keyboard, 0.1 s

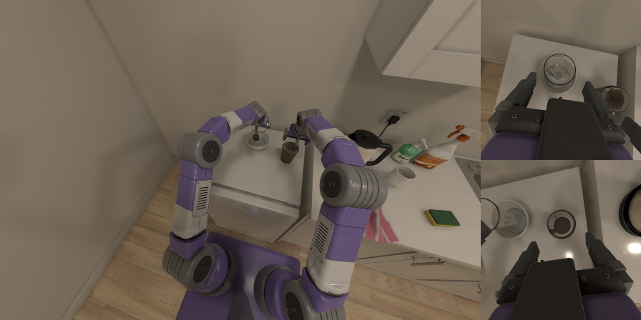R 271 584 540, 12 91 40, 96 0 -28, 94. L 98 581 650, 17 78 59, 96 0 -28, 94. Camera 1659, 0 81 58, 100 0 0

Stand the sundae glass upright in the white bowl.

L> a1 r6 s4
